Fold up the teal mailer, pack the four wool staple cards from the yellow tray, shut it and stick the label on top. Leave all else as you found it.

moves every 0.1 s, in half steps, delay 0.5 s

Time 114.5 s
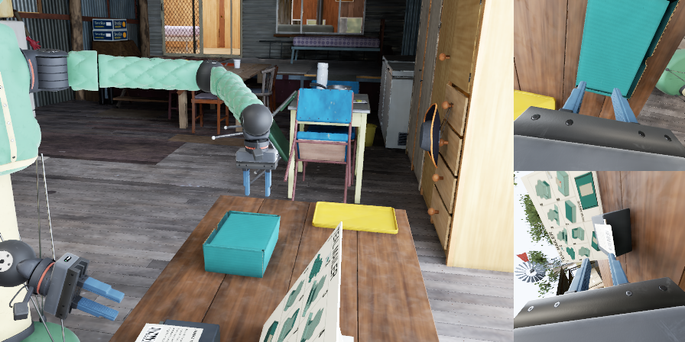C518 R442634447593535486466594505032e263606455 L507624577503600499402503520048e462552696

Re525494503
hold
R494496500500500500468
R497498500
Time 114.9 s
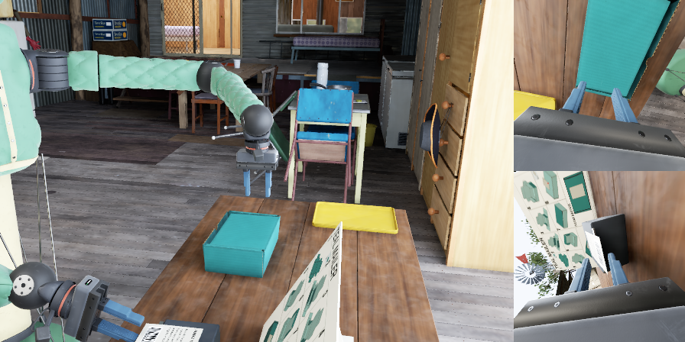C518 R451643444593535485466594505032e273610458 L507624577503600499402503520048e462552696

hold
hold
hold
hold
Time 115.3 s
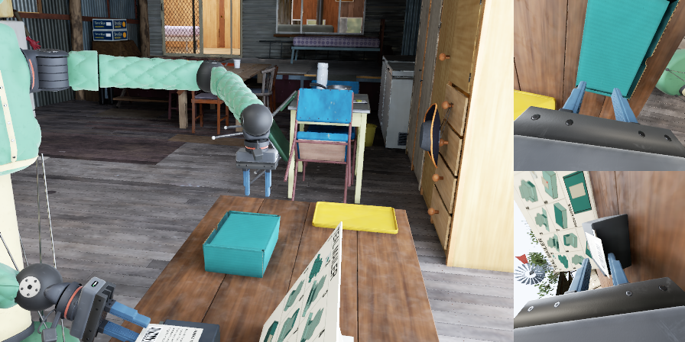C518 R453643444593535485466594505032e276610459 L507624577503600499402503520048e462552696

hold
hold
hold
hold
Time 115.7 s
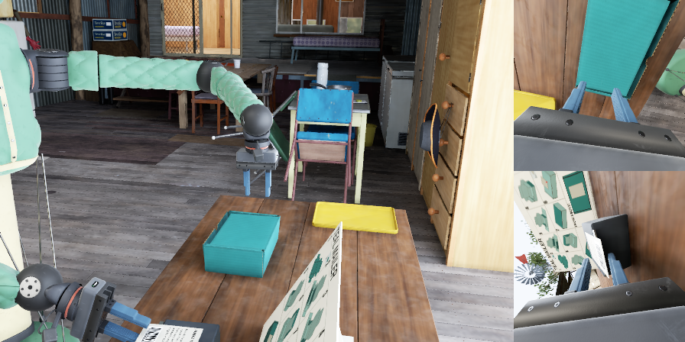C518 R453643444593535485466594505029e276610459 L507624577503600499402503520048e462552696

R497474500 L497498500
R500442503e517466486 L497500500
R506412509e520452480
R511406523e528454483 L496498501
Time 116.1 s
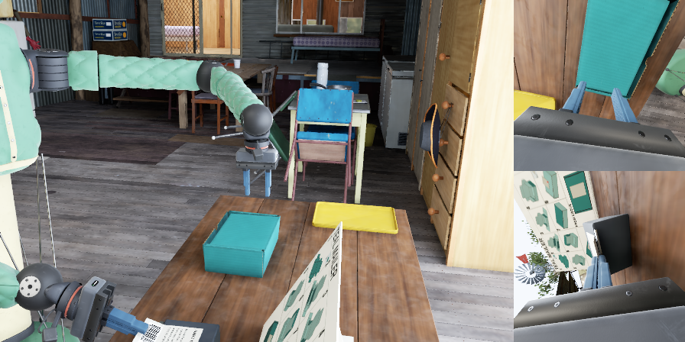C518 R454643444593534485466594505000e276610459 L507624577503600499402503520048e462552696

R521422550500502503500e538474496 L496500501
R527452580501502504500 L497502500
R531476598501500504500 L497502500
R531490601501500504500 L497502500
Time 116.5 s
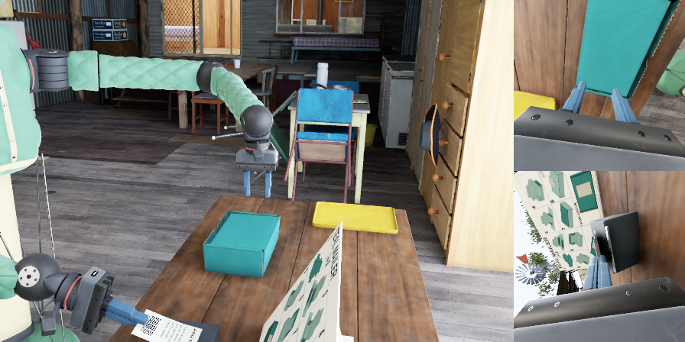C518 R454633444593535485466594505000e276605456 L507625577503600499402503520048e462552696

R531496604500502506500
R531498606500502506500e567526538 L496498499
R530498602501502504500e565522538 L496498501
R531496604501502504500 L496500501
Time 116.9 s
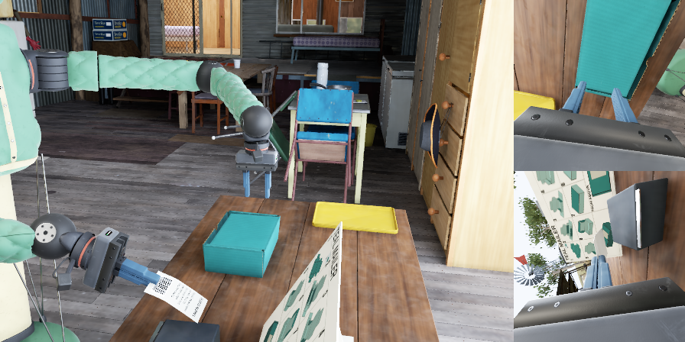C518 R460622459592537485464593506000e283604457 L507626577503600499402503520048e462553696

R531498604501502504500 L497500500
R530496599500500506500 L497500500
R531496604501500507500 L496500499
R530496602501502504500 L497500500
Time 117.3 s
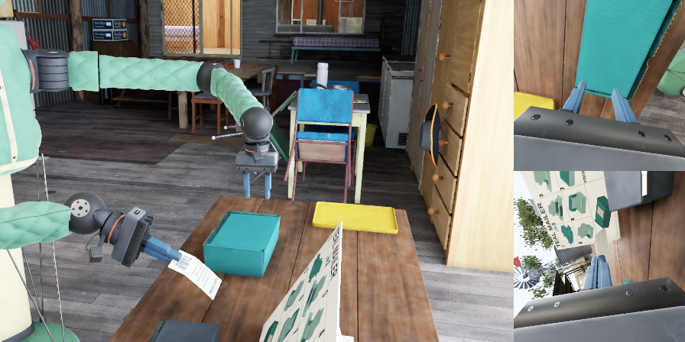C518 R467622480590541484460591507000e294610464 L507626577503600499402503520048e462553696

R531498606501502504500
R530498602501502504500e576482538 L497498500
R531496604500500506500e582438515 L496498499
R530496602500500506500e586418511 L496500499
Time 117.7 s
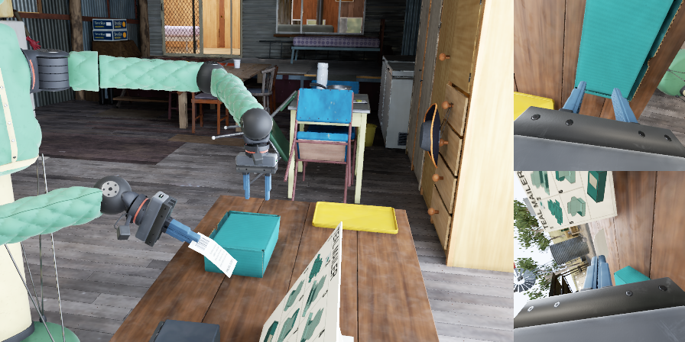C518 R475622502588545483456590508000e306614473 L507627577503600499402503520048e462553696

R530504602501502504500e589420522
R530508599501502504500e584430532 L496498501
R530512602e584432541 L496498501
R527514596e581436546
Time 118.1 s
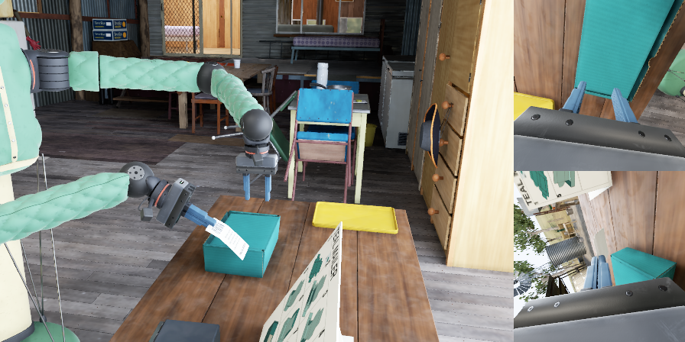C518 R482622524586548483453588509000e321610479 L507628577503600499402503520048e462554696

R523514581e567452546 L496498499
R516512562e556464543 L496498499
R507506535
R500498511
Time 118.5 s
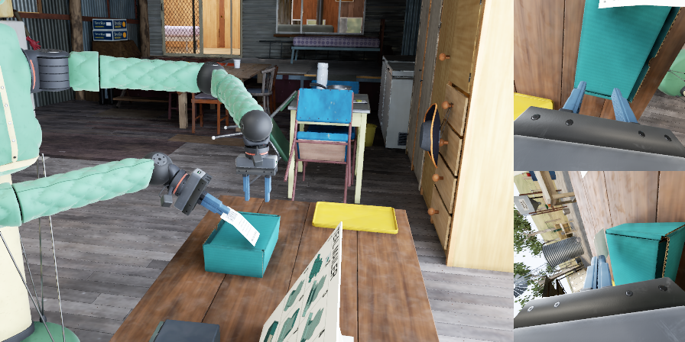C518 R489625546585550482451587510000e338595484 L507628577503600499402503520048e462554696

hold
L497496500
R499498501 L499498499
R497506503500502500500e515484510 L503498492500502500500
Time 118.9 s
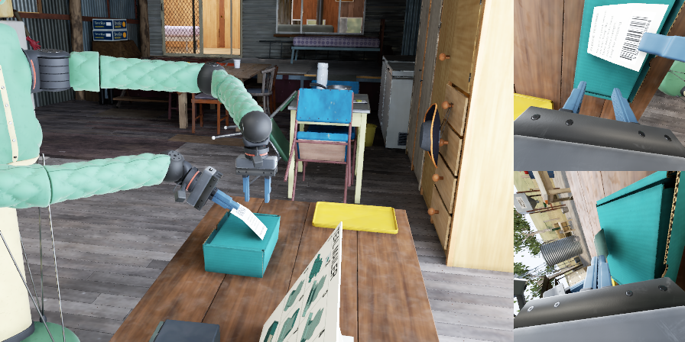C518 R494627559585550482451587510000e348586491 L507629577503600499402503520048e462554696

R493516504500504500500e522468512 L506500480500504500500
R489524503e523458509 L496506459
R483532503e521456507 L485512439
R482534501e524450510 L480520428
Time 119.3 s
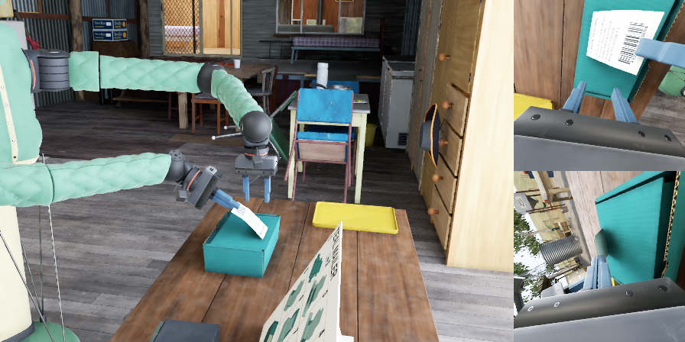C518 R493628559585550482451587510000e348586491 L507629577503600499402503520048e462554696

R483536503e527448516 L482526433
R486530503e529452522 L486534452
R489522503e521468519 L489538472
R493510501e515486516 L493536487
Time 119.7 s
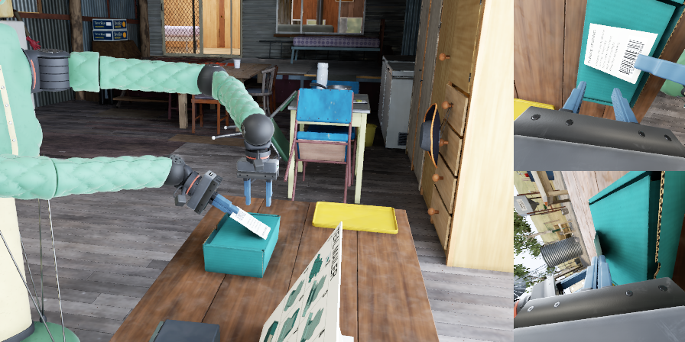C518 R492632560584550481451587511000e350580491 L507630571502600499402502522048e463554691

Re508500511 L496528496
L497520500
L496514499
L496514499
